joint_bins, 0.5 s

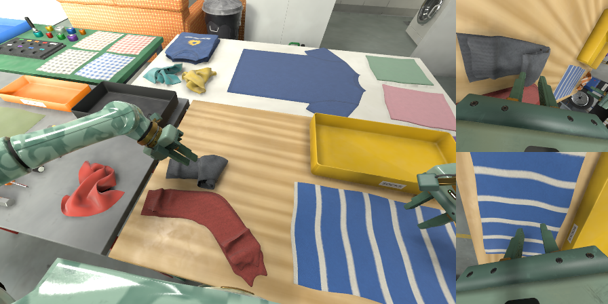R joints 73 82 -79 124 111 -99 -35, 353 -375 982, 0 0 -100, 95 31 0, 33. L joints 50 56 -62 102 114 -66 54, 448 188 926, 8 -64 -76, 9 -76 65, 26. Torso joints 376. Base. Head 10 52. Camera 127 13 1406, 61 11 -79, 17 -99 0

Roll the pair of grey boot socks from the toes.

128 128 128 128 128 128 128 76 173 108 97 144 99 67 218 61 128 128 128 128 128 128
